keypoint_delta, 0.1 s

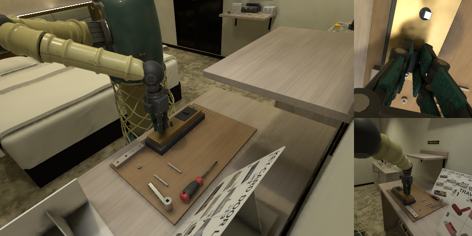R -113 519 630, 0 100 0, 74 0 -67, 11. Base. Camera 620, -6 61 79, 100 9 0

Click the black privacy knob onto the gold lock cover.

R499504501504500498496501505 B500500500
